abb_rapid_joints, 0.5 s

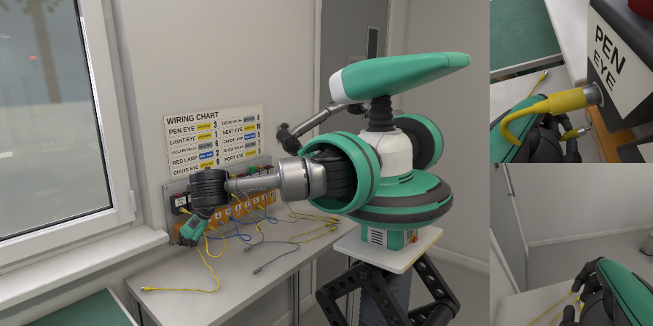R joints 124 24 -124 106 -83 109 25, 448 -197 282, 44 -30 -85, -57 -82 0, 10, tips 17 29 106, 17 65 108, 6 43 74, -10 40 66, -21 39 59. L joints 87 50 -109 89 -126 72 -21, 570 321 82, 44 -20 -88, 10 -96 27, 1, tips 17 -36 106, 18 -60 107, 7 -44 67, -10 -42 59, -21 -41 54. Torso joints 317. Base. Camera -371 810 666, 74 -61 -27, -65 -76 -5
T_ROB_R: MoveAbsJ [124.5,23.6,-124.2,105.8,-83.3,108.8,24.6], vmax, fine, tool0;
T_ROB_R: g_MoveTo 10.4;
T_ROB_R: Set_thumb [17.2,29.0,106.2];
T_ROB_R: Set_index [17.4,65.3,107.8];
T_ROB_R: Set_middle [6.3,43.5,74.2];
T_ROB_R: Set_ring [-10.0,40.0,66.1];
T_ROB_R: Set_little [-20.9,39.5,59.1];
T_ROB_L: MoveAbsJ [87.2,50.3,-108.9,88.9,-125.7,72.2,-21.3], vmax, fine, tool0;
T_ROB_L: g_MoveTo 1.2;
T_ROB_L: Set_thumb [17.0,-35.7,106.3];
T_ROB_L: Set_index [18.3,-60.1,107.5];
T_ROB_L: Set_middle [6.8,-43.7,67.0];
T_ROB_L: Set_ring [-10.0,-41.5,59.4];
T_ROB_L: Set_little [-21.1,-40.6,53.8];
Set_torso [316.8];
Set_base [0.0,0.0,0.0];

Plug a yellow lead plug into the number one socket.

T_ROB_R: MoveAbsJ [124.4,23.5,-124.3,105.7,-83.3,108.8,24.5], vmax, fine, tool0;
T_ROB_R: g_MoveTo 10.7;
T_ROB_R: Set_thumb [17.2,28.6,106.5];
T_ROB_R: Set_index [17.1,65.7,107.7];
T_ROB_R: Set_middle [6.2,43.6,73.7];
T_ROB_R: Set_ring [-10.1,40.0,65.7];
T_ROB_R: Set_little [-21.4,39.5,58.7];
T_ROB_L: MoveAbsJ [87.2,49.6,-108.6,87.6,-125.1,72.2,-22.2], vmax, fine, tool0;
T_ROB_L: g_MoveTo 0.0;
T_ROB_L: Set_thumb [17.8,-39.7,104.2];
T_ROB_L: Set_index [18.2,-56.2,105.5];
T_ROB_L: Set_middle [6.8,-44.6,66.2];
T_ROB_L: Set_ring [-10.1,-41.8,58.8];
T_ROB_L: Set_little [-20.7,-40.7,54.0];
